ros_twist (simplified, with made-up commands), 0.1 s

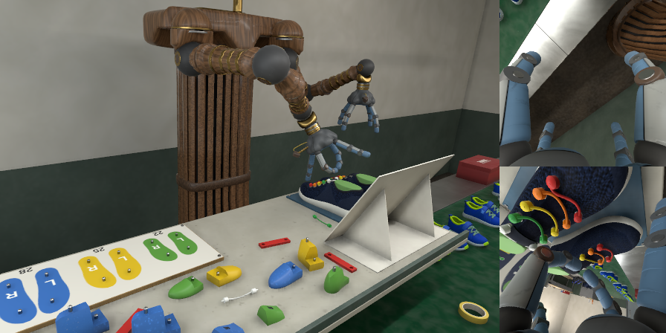R 492 187 118, 49 33 -80, -31 93 19, 12, tips 0 -16 163, 146 0 157, 0 15 163, -143 0 161. L 266 605 221, 0 0 -100, 0 -100 0, 195, tips 0 110 179, 110 0 179, 0 -110 179, -110 0 179. Base. Camera 1336 -948 557, -74 60 -31, 62 79 4

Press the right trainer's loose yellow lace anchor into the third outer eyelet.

right_twist: {linear: {x: 0.016, y: 0.055, z: 0.049}, angular: {x: 0.19, y: 0.70, z: -1.30}}
right_gripper: {position: 0.013}
right_thumb: {thumb_x: 0.000, thumb_y: 0.000, thumb_z: 0.000}
right_index: {index_x: 0.000, index_y: 0.000, index_z: 0.000}
right_middle: {middle_x: 0.000, middle_y: 0.000, middle_z: 0.000}
right_ring: {ring_x: 0.000, ring_y: 0.000, ring_z: 0.000}
left_twist: {linear: {x: 0.004, y: 0.004, z: -0.003}, angular: {x: 0.00, y: 0.00, z: 0.00}}
left_gripper: {position: 0.195}
left_thumb: {thumb_x: 0.000, thumb_y: 0.000, thumb_z: 0.000}
left_index: {index_x: 0.000, index_y: 0.000, index_z: 0.000}
left_middle: {middle_x: 0.000, middle_y: 0.000, middle_z: 0.000}
left_ring: {ring_x: 0.000, ring_y: 0.000, ring_z: 0.000}
cmd_vel: {linear: {x: 0.000, y: 0.000}, angular: {z: 0.00}}
